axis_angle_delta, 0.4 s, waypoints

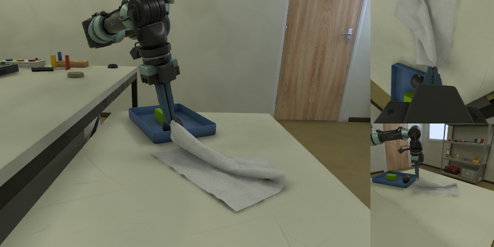R 540 79 818, -14 19 -97, 55 -80 -24, 2. Camera 1189 103 1019, -95 2 -32, 1 100 2

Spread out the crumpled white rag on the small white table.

position: 0.3 -3.0 -5.8; rotation: 0.90 0.30 0.31 1.7; gripper: 0.0
